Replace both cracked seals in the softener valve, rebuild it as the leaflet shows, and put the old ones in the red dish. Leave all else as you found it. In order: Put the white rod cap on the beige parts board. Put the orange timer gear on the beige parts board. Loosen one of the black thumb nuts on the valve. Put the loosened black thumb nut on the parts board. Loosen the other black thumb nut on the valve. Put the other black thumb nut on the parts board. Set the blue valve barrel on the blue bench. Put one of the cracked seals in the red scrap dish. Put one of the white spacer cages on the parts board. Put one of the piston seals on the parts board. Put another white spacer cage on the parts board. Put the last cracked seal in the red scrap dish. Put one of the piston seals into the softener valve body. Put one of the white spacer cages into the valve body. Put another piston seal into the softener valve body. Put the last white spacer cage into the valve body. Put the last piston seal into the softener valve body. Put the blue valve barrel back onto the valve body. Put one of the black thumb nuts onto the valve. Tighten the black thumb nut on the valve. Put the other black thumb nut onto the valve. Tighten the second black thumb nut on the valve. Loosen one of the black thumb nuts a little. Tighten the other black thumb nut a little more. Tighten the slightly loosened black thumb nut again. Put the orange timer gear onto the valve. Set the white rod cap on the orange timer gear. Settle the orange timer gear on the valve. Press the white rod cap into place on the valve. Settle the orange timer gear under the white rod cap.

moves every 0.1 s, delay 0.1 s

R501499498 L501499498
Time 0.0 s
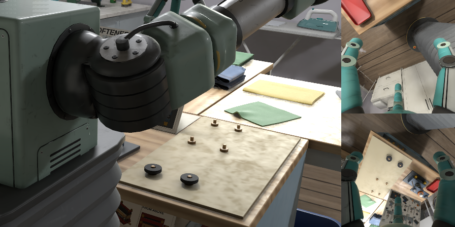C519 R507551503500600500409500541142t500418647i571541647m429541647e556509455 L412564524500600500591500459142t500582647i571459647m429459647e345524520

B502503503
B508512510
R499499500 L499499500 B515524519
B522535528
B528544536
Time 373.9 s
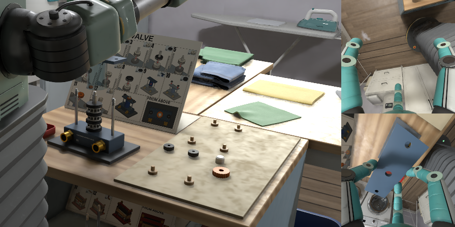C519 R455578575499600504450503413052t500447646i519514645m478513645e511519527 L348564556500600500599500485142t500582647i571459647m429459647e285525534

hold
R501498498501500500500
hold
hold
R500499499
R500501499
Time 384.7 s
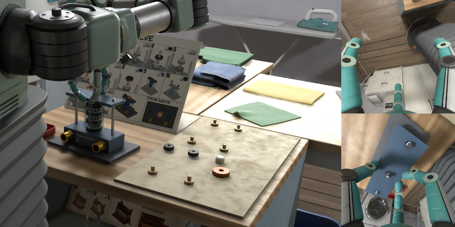C519 R455606575498600505450503413039t500452647i511511642m485511643e513536531 L348564556500600500599500485142t500582647i571459647m429459647e285525534

hold
R501499498
R501499498500500499500
R501498498
R500498498500500498500
R500499498
R500500498
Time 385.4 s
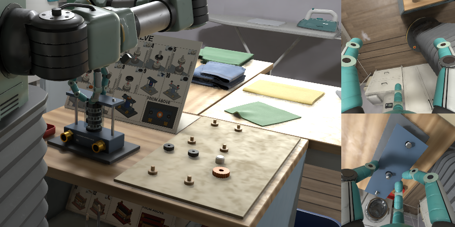C519 R455606574500600505450504413039t500451647i511511642m485511643e512536531 L348564556500600500599500485142t500582647i571459647m429459647e285525534

R501501498
R501502498
R501502498
hold
R500501498
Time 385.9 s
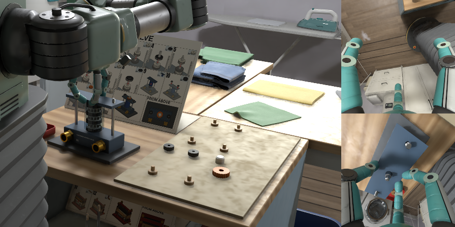C519 R455607574500600505450504413039t500451647i511511642m485511643e512536531 L348564556500600500599500485142t500582647i571459647m429459647e285525534

R501501498
R501501498
R501501499
R501502499i503486498
hold
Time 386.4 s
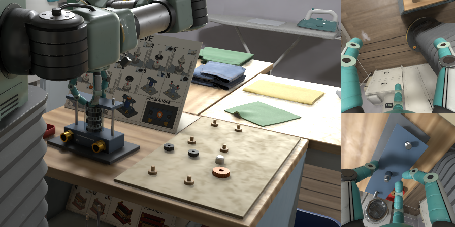C519 R455608574500600505450504413039t500451647i511511643m485511643e512537531 L348564556500600500599500485142t500582647i571459647m429459647e285525534

R501501499
R501502499
R501503499
R501499499
hold
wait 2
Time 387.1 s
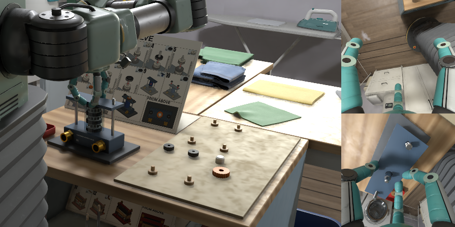C519 R455608574500600505450504413039t500452647i512511643m485511643e512537531 L348564556500600500599500485142t500582647i571459647m429459647e285525534

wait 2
Rt500515498i499495499m500493499
Rt500502500i500499500m500499500
Rt500499500i501500500m499500500
Rt500498500i503500500m497501500
Rt500498500i503500500
hold
Rt500494500i512505502m489505502
Rt500486500i533515503m469515503
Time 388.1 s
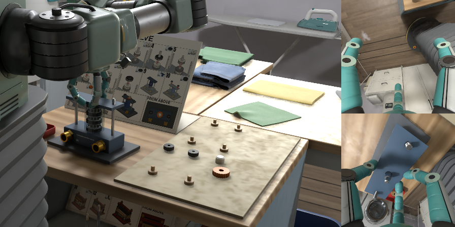C519 R455608574500600505450504413046t500448647i514513643m482513643e512537531 L348564556500600500599500485142t500582647i571459647m429459647e285525534

Rt500489500i540518501m470515502
Rt500496500i524510501m481509501
Rt500503500i507503500m494503500
Rt500506500i498499501
Rt500507500
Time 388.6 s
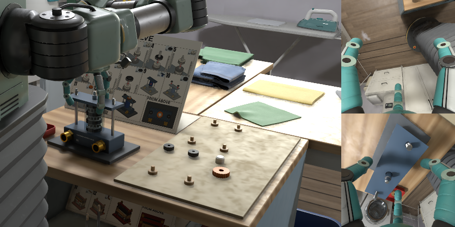C519 R455608574500600505450504413098t500438647i548528646m453527646e512537531 L348564556500600500599500485142t500582647i571459647m429459647e285525534

Rt500506499
Rt500504500
Rt500502500
hold
hold
R500490498499500501500
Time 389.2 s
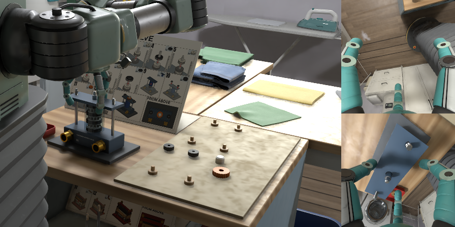C519 R455608574500600505450504413092t500445647i547527647m453527646e512537531 L348564556500600500599500485142t500582647i571459647m429459647e285525534

R501480498498498501500t500499500i500499500m501500500
R502468499498497500500t500504500i494496500m507496500
R503463499497495500500t500510499i487492499m513492499
R508465499497491500500t500516498i480488497m520488497
R516472498497486500500t500503500i501500500m499500500
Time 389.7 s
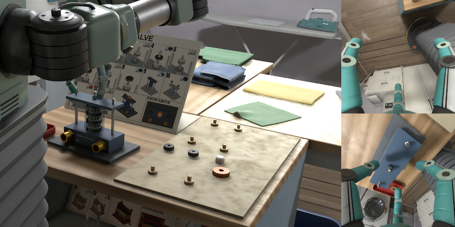C519 R456596574499600501456501410067t500455646i535520646m466520645e512530530 L348564556500600500599500485142t500582647i571459647m429459647e285525534

R528483498499479500500i507504501m493504501
R538492498500474500500t500499501i506504501m494504501
R545499498500471500500
R547502498500470500500t500504500i496498500m504498500
R547503497500469500500t500504500
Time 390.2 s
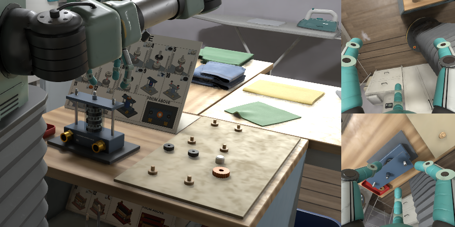C519 R472593575499600500493499400072t500457647i538522646m462522646e520526523 L348564556500600500599500485142t500582647i571459647m429459647e285525534

R546503497500469500500t500504500i495497500m505497500
R544504497500469500500i498499500m502499500
R542507496500469500500t500505500i496497500m504498500
R538513497501468500500t500505500i496497500m504498500
R533520498501467500500t500505500i496498500m504498500
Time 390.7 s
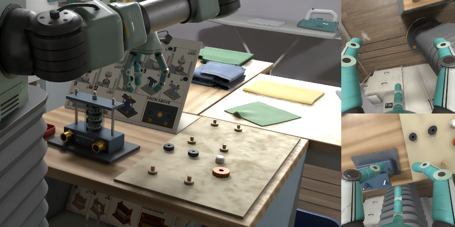C519 R492596575499600499540500409059t500463647i533519647m468519646e528527514 L348564556500600500599500485142t500582647i571459647m429459647e285525534

R528528499501466500500t500504500i496498500m504498500
R525534499500466500500t500504499i495498499m504497499
R524537500500466500500t500503500i498499500m502498500
R523538500501466500500t500503499i496498499m503498499
R522538500501466500500t500508498i490494497m510494497
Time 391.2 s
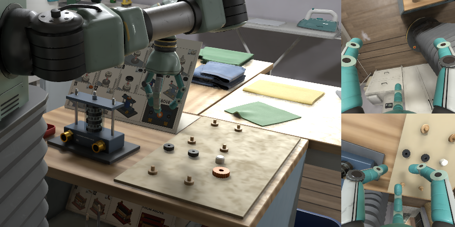C519 R504611576499600499581500442047t500469646i528516646m472516646e531535513 L348564556500600500599500485142t500582647i571459647m429459647e285525534

R519538499501468500500t500501500i499499500m501499500
R512537499501476499500t500506499i493495498m507496498
R506533499501485500500t500497502i503502502m497502502
R501526499500491500500
R499518499500495500500t500496501i504503502
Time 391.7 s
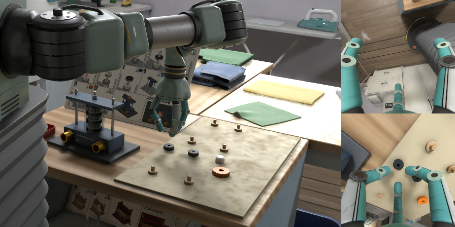C519 R509628576499600499596501473040t500472647i524514646m476514646e531543513 L349564556500600500599500485142t500582647i571459647m429459647e285525534

R498509499
R499503499501499500500
hold
hold
hold
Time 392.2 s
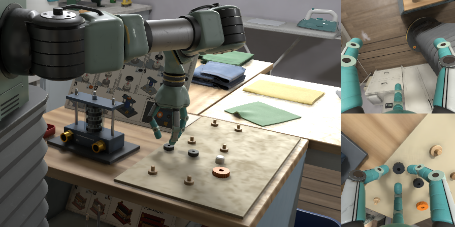C519 R509630576499600500597501475043t500470646i525515647m475515646e531545514 L348564556500600500599500485142t500582647i571459647m429459647e285525534

hold
hold
R499499499
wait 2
R499502499500500499500
R499507499i499499500
R499512499t500501500i500499500
R500515499
R500514499500499499500
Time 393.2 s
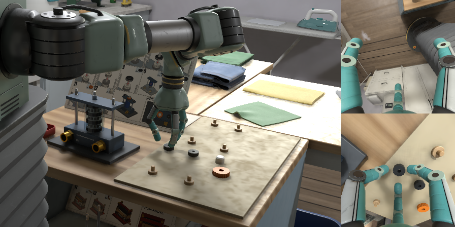C519 R509633576500600500597500475043t500470646i525514647m475515646e530547515 L348564556500600500599500485142t500582647i571459647m429459647e285525534

R501510499
Ri500501500
R500501499
hold
hold
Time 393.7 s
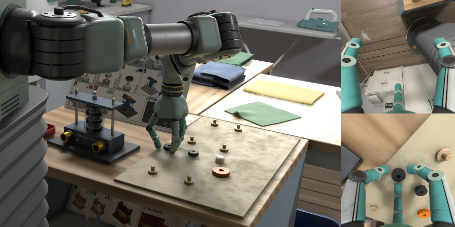C519 R509637576501600500597499476042t500471646i525515647m475515646e529549515 L348564556500600500599500485142t500582647i571459647m429459647e285525534

Rt500505500i496497500m504498500
hold
Rt500505500i495497500m504498500
Rt500505500i495497500m504498500
Rt500505500i495497500m504498500
Rt500505500i495497500m504498500
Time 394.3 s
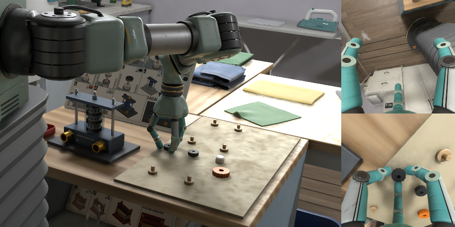C519 R509637576501600500597499476029t500478646i519511647m480512646e529549516 L348564556500600500599500485142t500582647i571459647m429459647e285525534

Rt500500501i499499499m504498500
Rt500503498i495497497m504497498
Rt500509495i487493493m511493494
Rt500515493i481490490m517490491
Rt500515493i481489489m518490490
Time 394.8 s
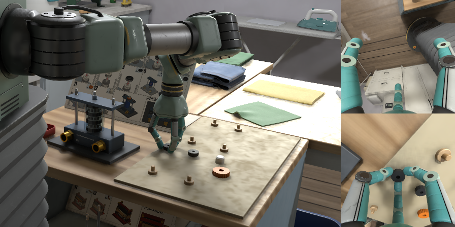C519 R509637576501600500597499476024t500481646i517510646m482510646e529549516 L348564556500600500599500485142t500582647i571459647m429459647e285525534

Ri481489490
hold
hold
R500489499500499500500
R499479499500497500500
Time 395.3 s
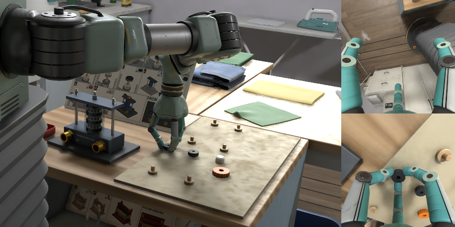C519 R509637576501600500597499476023t500481646i517509646m482510646e529548515 L348564556500600500599500485142t500582647i571459647m429459647e285525534

R498466499500495500500
R496459498500492500500
R493455499500487500500
R489456500500480500500
R485458501500474500500
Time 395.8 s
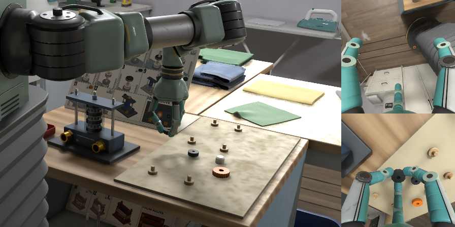C519 R507622576501600500599499489023t500481646i517509646m482510646e530538513 L349564556500600500599500485142t500582647i571459647m429459647e285525534

R481458502499471500500
R479458503499469500500
R478458504499469500500
R476461505500469500500
R474465504500470500500
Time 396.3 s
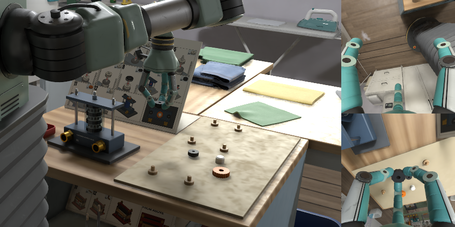C519 R499603578501600500594499534023t500481646i517509646m482510646e527527515 L348564556500600500599500485142t500582647i571459647m429459647e285525534

R470471505500470500500
R466477506499472500500e480483517
R460485507499473501500
R457492507499474501500
R455496507500475501500
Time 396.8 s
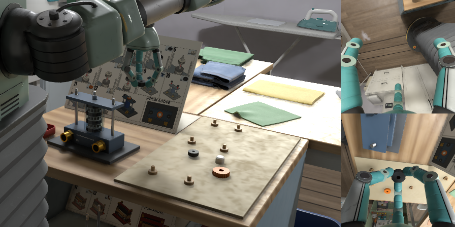C519 R484593580501600499570500572023t500481646i517509646m482510646e518520522 L348564556500600500599500485142t500582647i571459647m429459647e285525534

R455498507500475500500
R455498507501475500500
R456499507500474500500
R456499507500474501500
R455500507500475501500
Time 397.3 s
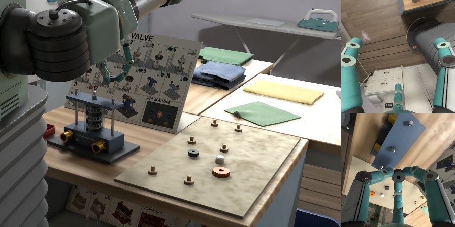C519 R463592583501600499536500593023t500481646i517509646m482510646e506519531 L348564556500600500599500485142t500582647i571459647m429459647e285525534

R454499508501475501500i481491490m518491490
R456499507501475500500
R466504506500478500500
R477511503500483500500
R489516501500488501500
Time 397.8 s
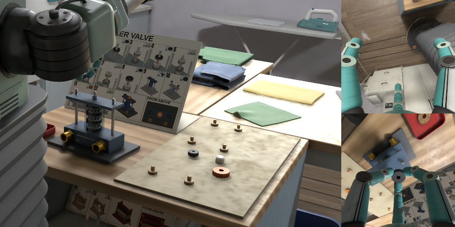C519 R444593586501600500499500600023t500482646i517510646m482510646e493520538 L348564556500600500599500485142t500582647i571459647m429459647e285525534

R497515500500492501500
R501510499
hold
R500500498501500500500
R500498498
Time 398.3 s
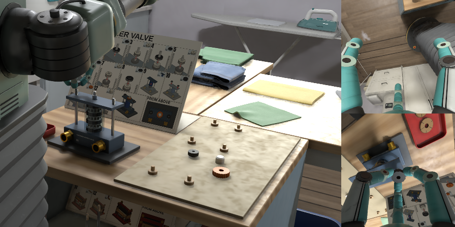C519 R442599586500600499490501599023t500482646i517510646m482510646e492523540 L348564556500600500599500485142t500582647i571459647m429459647e285525534

hold
hold
hold
Rt500513494m519492490
hold
hold
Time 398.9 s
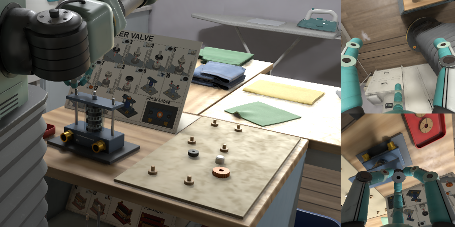C519 R442599586500600500490500599023t500482646i517510646m482510646e493522539 L348564556500600500599500485142t500582647i571459647m429459647e285525534

R502499498
hold
hold
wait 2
R502499499
R503500500
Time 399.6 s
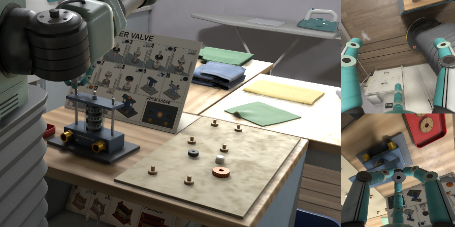C519 R442599586500600500490500599023t500482646i517510646m482511646e493522539 L348564556500600500599500485142t500582647i571459647m429459647e285525534

hold
R502501499
R502501498
R501502498
R501501498
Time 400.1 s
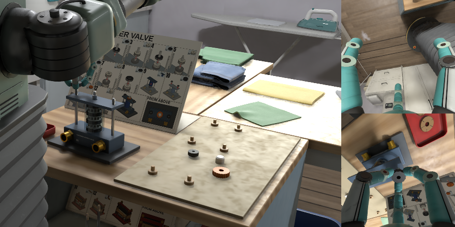C519 R443599587500600500490500599023t500482646i517510646m482511646e493523539 L348564556500600500599500485142t500582647i571459647m429459647e285525534

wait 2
Ri480491489
R501500499
hold
R501501499
R501501498
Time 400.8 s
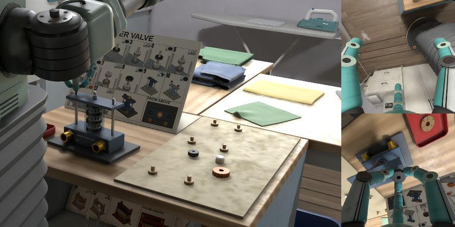C519 R443600587500600500490500599023t500482646i517510646m482511646e493523540 L348564556500600500599500485142t500582647i571459647m429459647e285525534

R500502498
R500502498
hold
R501501498
R501502498
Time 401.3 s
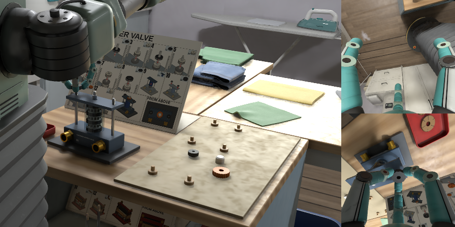C519 R443601587500600500490500599023t500482646i517510646m482511646e493524540 L348564556500600500599500485142t500582647i571459647m429459647e285525534

R500502498
R500502498
R500501498
R500501498
R501501498
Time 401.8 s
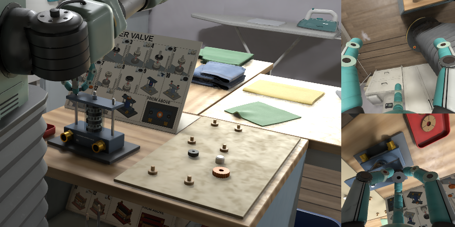C519 R443603587500600500490500599023t500482646i517510646m482511646e493525540 L348564556500600500599500485142t500582647i571459647m429459647e285525534

R501501498
R501502498
hold
R501502498
R501499498
hold
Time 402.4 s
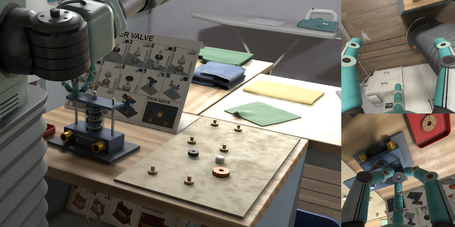C519 R443603587500600500490500599023t500482645i517510646m482511646e493525540 L348564556500600500599500485142t500582647i571459647m429459647e285525534

hold
hold
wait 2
R500499499500513500500
R500499499500528500500
R500499499500544500500
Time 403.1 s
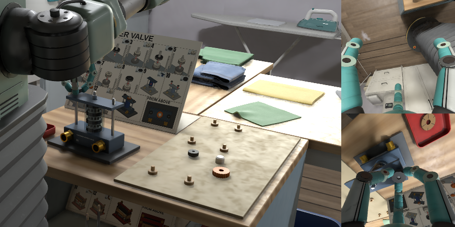C519 R443603587500600500504500600023t500482646i517510646m482511646e493526540 L348564556500600500599500485142t500582647i571459647m429459647e285525534

R500499499500554500500i479492490
R500499500500560500500
R500499500500563500500
R500499500500563500500
R500499500500563500500
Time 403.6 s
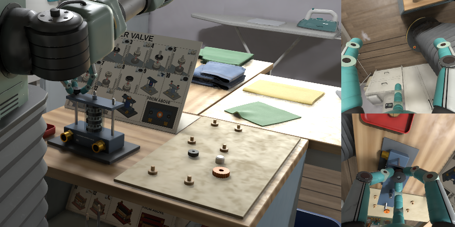C519 R443603587500600500581500559023t500482645i517510646m482511646e493527540 L348564556500600500599500485142t500582647i571459647m429459647e285525534

R501499500501563499500
R501499500501563499500
R502499501501563500500
R502499501500563500500
R503499501500564500500
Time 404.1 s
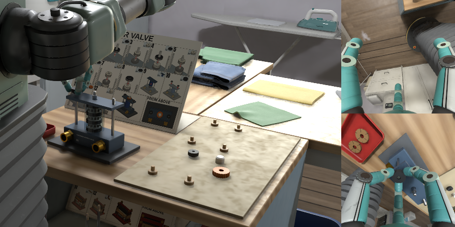C519 R443603587501600500594499466023t500482645i517510646m482511646e494530541 L348564556500600500599500485142t500582647i571459647m429459647e285525534

R503499500501564500500
R503499500501563500500
R503499500501563500500
R503499499500563500500
R503499499501563500500t500511495i480491489m520491489
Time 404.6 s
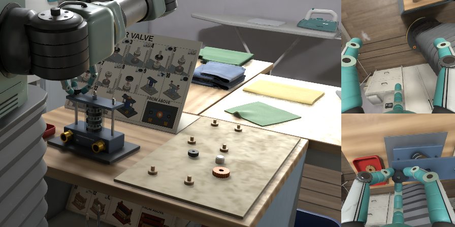C519 R443604588500600500523499403023t500483645i516511646m482511646e495533541 L348564556500600500599500485142t500582647i571459647m429459647e285525534

R503499498501563500500
R503500498501563499500
R503500498500563500500
R502500498500563500500
R502499497500563500500e501515501
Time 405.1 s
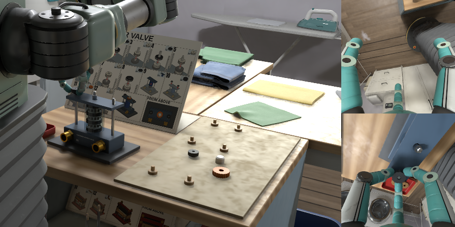C519 R444604588500600500432500427023t500483645i517511646m482512646e496536541 L348564556500600500599500485142t500582647i571459647m429459647e285525534

R502499497500563500500
R502499497500564500500
R501499497501564500500
R501499497501563499500
R500499497500563499500
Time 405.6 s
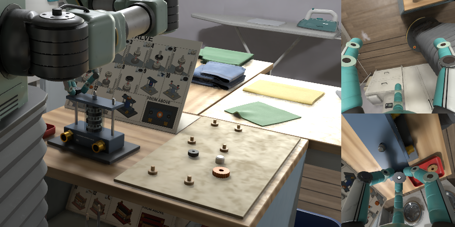C519 R444604587500600500401500516023t500483645i517511647m482512646e497542541 L348564556500600500599500485142t500582647i571459647m429459647e285525534

R500499497500563500500
R500499498500561500500
R500499498501552500500
R500499498500540500500
R500499498500523500500
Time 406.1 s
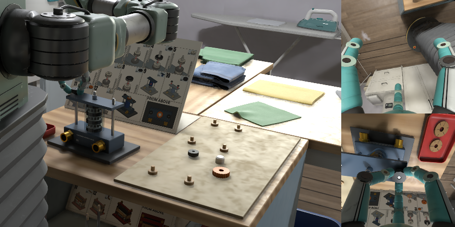C519 R443604587500600500448500586023t500483645i517510647m483512645e497547541 L348564556500600500599500485142t500582647i571459647m429459647e285525534

R500499498500510500500
hold
hold
R501499499500500500500i478492489m519489490
hold
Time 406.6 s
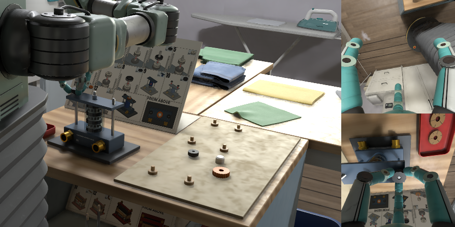C519 R443604587500600500456500590023t500483645i517510646m482512645e497548541 L348564556500600500599500485142t500582647i571459647m429459647e285525534

hold
Rt500508497i483494492m515493493
Rt500503499i494498498m506497498
Rt500499500i501500500m500501500
Rt500498500i502501500m498501500
Rt500497500i502502500m498502500
R500499498t500497500i502502500m497502500
R500499498m498501500
